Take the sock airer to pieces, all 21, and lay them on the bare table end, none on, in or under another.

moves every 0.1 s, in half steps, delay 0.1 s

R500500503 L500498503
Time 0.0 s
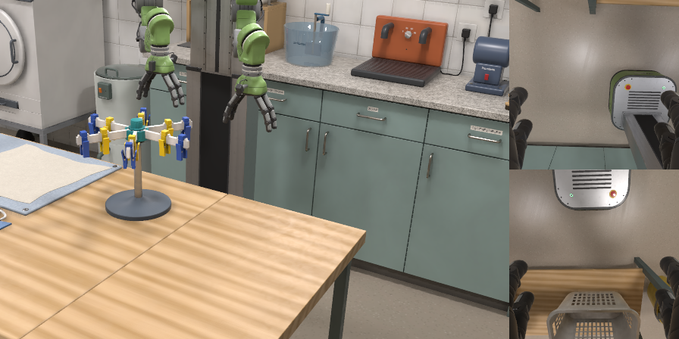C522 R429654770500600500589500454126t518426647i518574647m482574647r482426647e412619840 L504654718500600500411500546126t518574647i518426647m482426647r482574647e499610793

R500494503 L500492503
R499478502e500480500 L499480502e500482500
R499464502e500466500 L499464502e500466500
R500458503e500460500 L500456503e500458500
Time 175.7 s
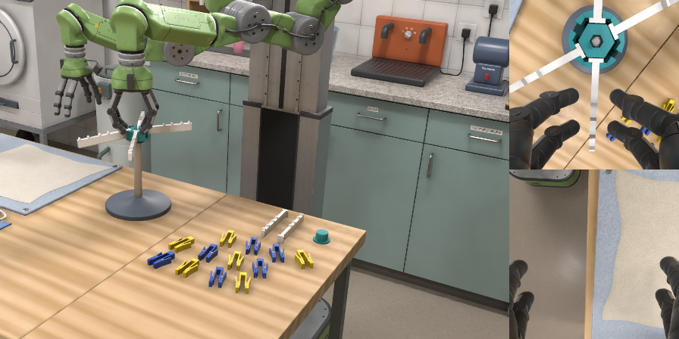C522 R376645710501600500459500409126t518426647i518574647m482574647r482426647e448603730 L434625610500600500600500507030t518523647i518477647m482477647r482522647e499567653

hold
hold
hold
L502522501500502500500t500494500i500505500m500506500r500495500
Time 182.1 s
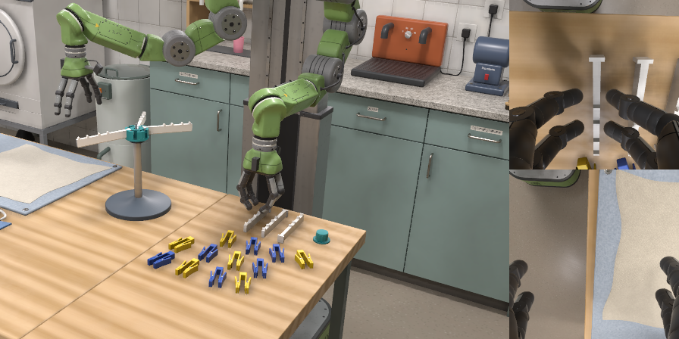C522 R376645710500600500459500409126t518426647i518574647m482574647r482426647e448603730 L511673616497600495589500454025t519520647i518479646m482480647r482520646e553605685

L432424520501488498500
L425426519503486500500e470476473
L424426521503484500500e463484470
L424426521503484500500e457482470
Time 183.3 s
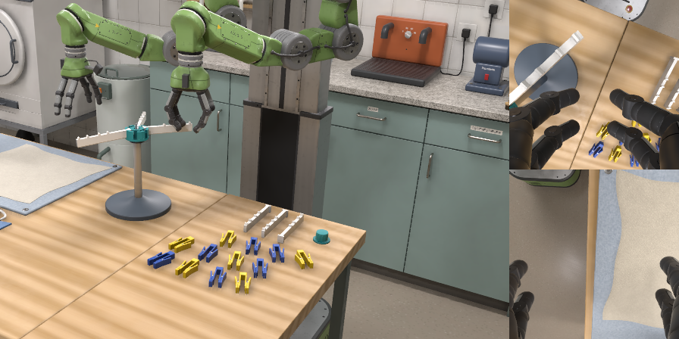C522 R376645710500600500459500409126t518426647i518574647m482574647r482426647e448603730 L464627629500600498599499484029t519523647i518477646m482477647r482522647e526586671

L413468540502482501500
L412486547503482503500
L414504549502482504500
L429520546500484503500
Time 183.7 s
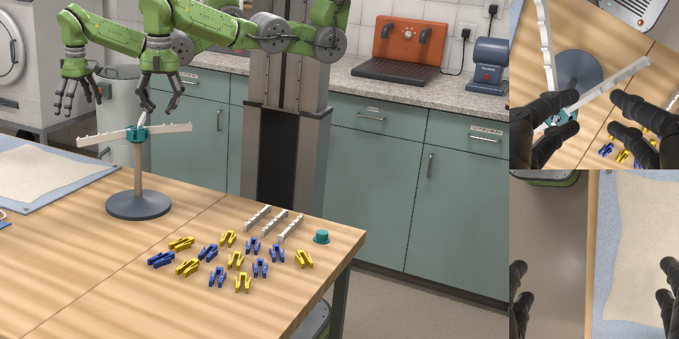C522 R376645710500600500459500409126t518426647i518574647m482574647r482426647e448603730 L444620638501600500600499497029t519523647i518477646m482477647r482522647e512576670

L450528536500488503500
L475520521
hold
L504500501
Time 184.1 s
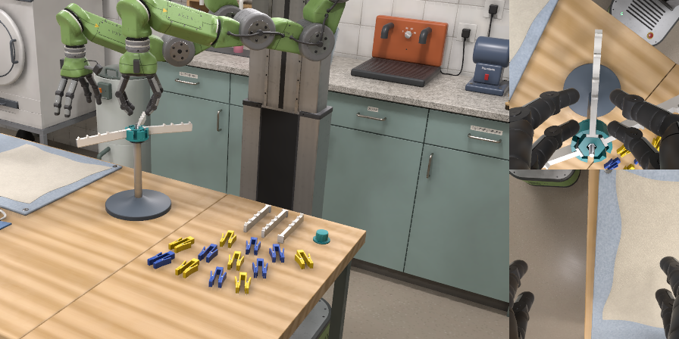C522 R376645710500600500459500409126t518426647i518574647m482574647r482426647e448603730 L432625645501600500600499506029t519523647i518477646m482477647r482522647e504575671

hold
hold
hold
L503500500
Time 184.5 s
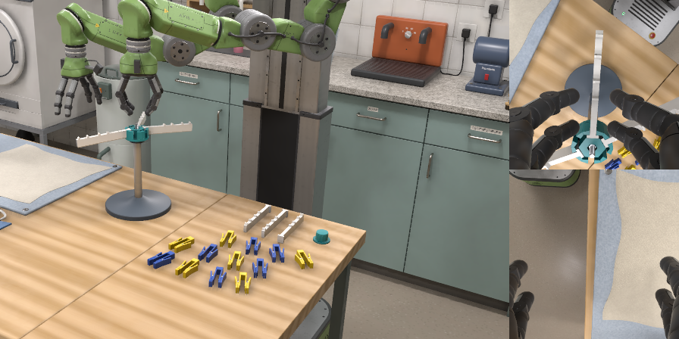C522 R376645710500600500459500409126t518426647i518574647m482574647r482426647e448603730 L432625645500600500600500506029t519523647i518477646m482477647r482522647e504576671

L501500498
L503500500
hold
hold
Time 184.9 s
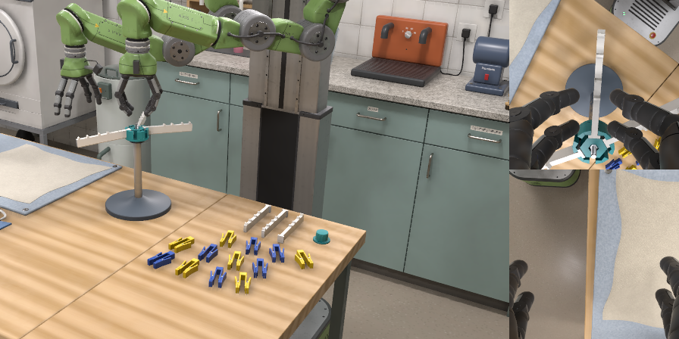C522 R376645710500600500459500409126t518426647i518574647m482574647r482426647e448603730 L432625645500600500600500506029t519523647i518477646m482477647r482522647e504576671

hold
L504522501500504500500t500495500i500504500m500505500r500495500
L507542501500506500500
L507542501500504500500t500495500i500505500m500505500r500495500
L506528499t500495500i500505500m500505500r500495500
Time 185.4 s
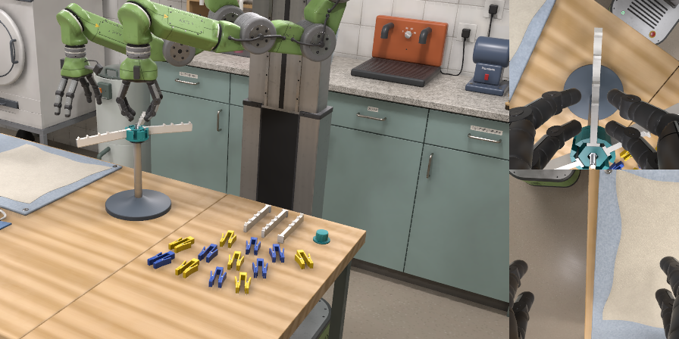C522 R376645710500600500459500409126t518426647i518574647m482574647r482426647e448603730 L432630645500600500600500504023t519519647i518480646m482480647r482519647e504579671

L503516500t500495500i500505500m500505500r500495500
Lt500495500i500505500m500505500r500495500
L503500503t500495500i500505500m500505500r500495500
Lt500495500i500505500m500505500r500495500
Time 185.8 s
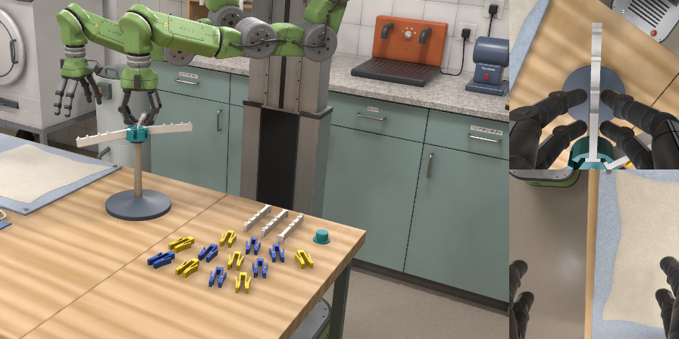C522 R376645710500600500459500409126t518426647i518574647m482574647r482426647e448603730 L433634645500600500600500503011t519513647i518486646m482486647r482513647e505581671

Lt500495500i500505500m500505500r500495500
Lt500499500i500501500m500501500r500499500
L503490500504500501500t500494497i500508496m500509496r500492496
L503480500510500500500t500489494i500516492m500516492r500485492
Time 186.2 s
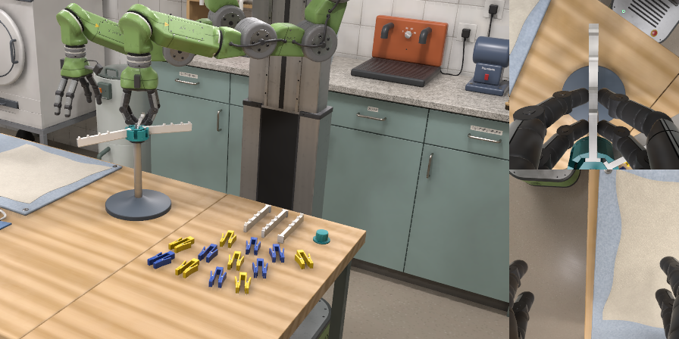C522 R376645710500600500459500409126t518426647i518574647m482574647r482426647e448603730 L433634645500600500600500503006t519510647i518488647m482489647r482510647e505581671

L504466498510500500500t500486493i500520490m500521490r500480490
L504454498507500501500m500520490
L503444500504500501500
L503444503
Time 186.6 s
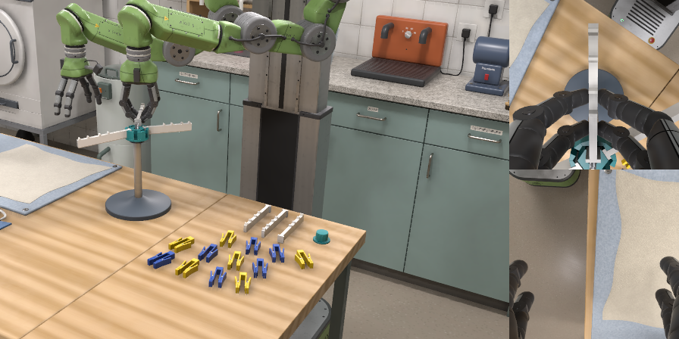C522 R376645710500600500459500409126t518426647i518574647m482574647r482426647e448603730 L433626645499600507600500503003t519508646i518489646m482490646r482509646e504574669

L503464503
hold
hold
hold
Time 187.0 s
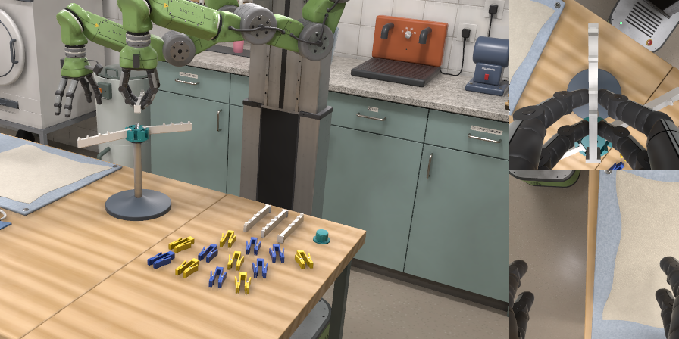C522 R376645710500600500459500409126t518426647i518574647m482574647r482426647e448603730 L432620645499600507600500503003t519508646i518489646m482490646r482509646e504571669

L525496479500504500500t500489495i500517492m500517492r500483492e510510490
L548492457500510500500i500516493m500516493r500485493
L566492441500512500500t500490495i500515493m500515493
L577494434500514500500r500486493
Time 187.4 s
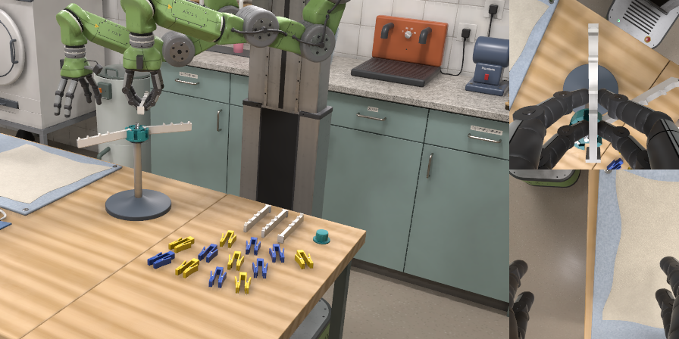C522 R376645710501600500459500409126t518426647i518574647m482574647r482426647e448603730 L437620640500600507600500500003t519508646i518489646m482490646r482509646e506573667

L583502433501516498500t500491496i500514494m500514494r500487494
L581510435501516498500
L582520440501516498500
L583530446498516499500i500513494m500513494
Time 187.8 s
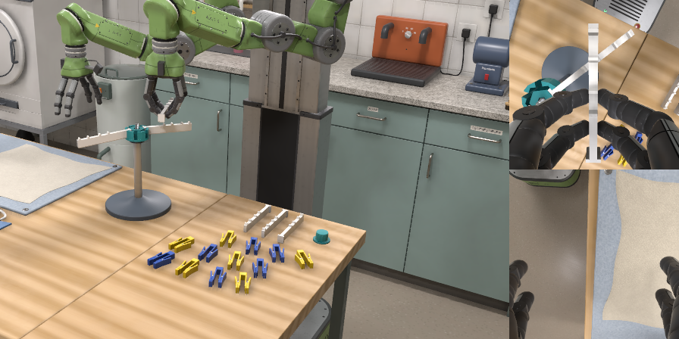C522 R376645710500600500459500409126t518426647i518574647m482574647r482426647e448603730 L453620626500600508599501489003t519508646i518489646m482490646r482509646e516575663

Re498498499 L583544455498518499500e541548494
L582554463498518499500
L576566474501516498500r500488495e539546506
L568574483501516498500
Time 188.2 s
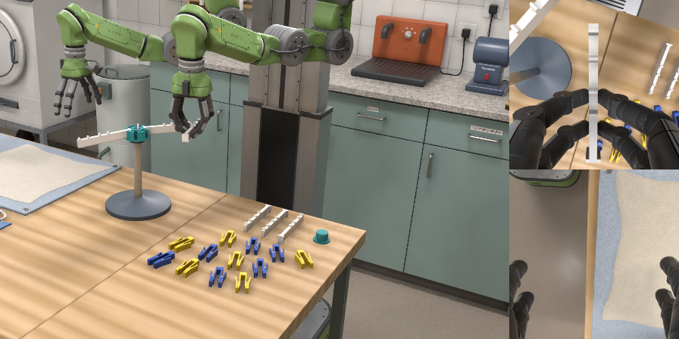C522 R376645710501600500459500409126t518426647i518574647m482574647r482426647e448603730 L470629616501600507597501476003t519508646i518489646m482490646r482509646e525584662

L562584494498516499500
L557588503498514499500
L555590506500514500500
L552590506500514500500
